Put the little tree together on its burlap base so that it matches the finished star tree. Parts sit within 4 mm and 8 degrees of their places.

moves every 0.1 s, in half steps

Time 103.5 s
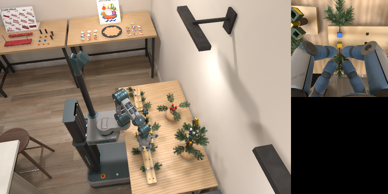C551 R495888437499600501444500417023t500479657i521500657m500521657r478500657e454788484

R500522502
hold
hold
hold
hold
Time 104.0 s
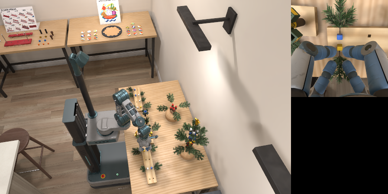C551 R495891437500600500444500417023t500479657i521500657m500521657r478500657e455788484

R500526500
R500552500
R500558500
R500550502
R498536502
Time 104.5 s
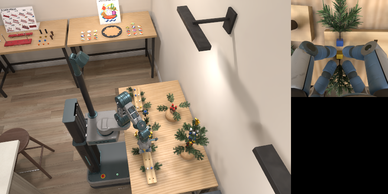C551 R495902437500600500444500417023t500479657i521500657m500521657r478500657e460789478

R500522500
R500510500t500500501
hold
hold
R500500500
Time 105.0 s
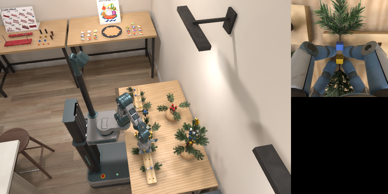C551 R495905437500600500444500417023t500479658i521500657m500521657r478500657e461790476

R500500500500502500500t500506499i496500500m500496500r504500500
hold
Rt500506500
Rt500504500i496500500m500502500r499500500
R500498500t500499500i496500500m500502500r499500500
